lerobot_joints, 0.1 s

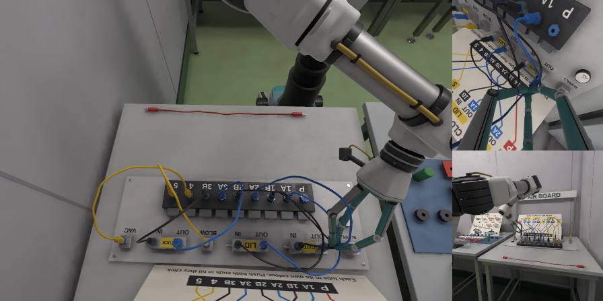R joints 112 25 -118 88 -114 75 160, 723 -157 106, 56 -34 -76, 13 93 -33, 0, tips 0 -4 200, 2 4 201, -5 4 201. Torso joints 305. Base. Camera 762 -381 654, -43 0 -90, 3 100 -1
{"j1.pos": 112.5, "j2.pos": 24.5, "j3.pos": -117.5, "j4.pos": 87.6, "j5.pos": -114.5, "j6.pos": 75.1, "j7.pos": 160.1, "grip.pos": 0, "thumb_x.pos": 0.0, "thumb_y.pos": -4.0, "thumb_z.pos": 200.0, "index_x.pos": 2.4, "index_y.pos": 3.7, "index_z.pos": 200.5, "middle_x.pos": -5.0, "middle_y.pos": 4.4, "middle_z.pos": 200.7, "t1.pos": 304.7, "forward.pos": 0.0, "left.pos": 0.0, "turn_left.pos": 0.0}

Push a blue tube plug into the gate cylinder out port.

{"j1.pos": 112.1, "j2.pos": 24.4, "j3.pos": -117.6, "j4.pos": 87.5, "j5.pos": -114.7, "j6.pos": 74.9, "j7.pos": 160.3, "grip.pos": 5, "thumb_x.pos": 0.0, "thumb_y.pos": 8.2, "thumb_z.pos": 195.7, "index_x.pos": -11.3, "index_y.pos": -6.4, "index_z.pos": 193.6, "middle_x.pos": 9.0, "middle_y.pos": -5.4, "middle_z.pos": 194.4, "t1.pos": 304.6, "forward.pos": 0.0, "left.pos": 0.0, "turn_left.pos": 0.0}
